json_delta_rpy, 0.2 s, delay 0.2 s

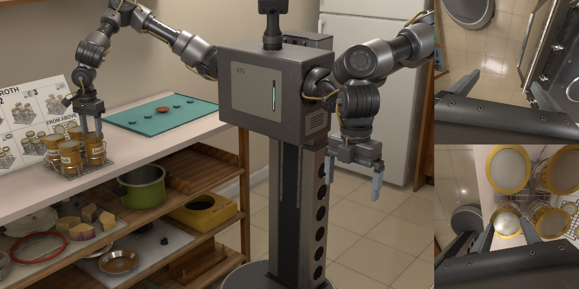R 455 -488 128, 0 0 -100, 27 -96 0, 55. L 372 512 227, 0 0 -100, 0 100 0, 110. Base. Camera 1329 1071 801, -63 -67 -39, -71 70 -4

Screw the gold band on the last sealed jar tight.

{"right": {"position": {"x": -0.7, "y": -1.2, "z": -0.2}, "rotation": {"roll": 0.3, "pitch": 0.3, "yaw": -21.9}}}
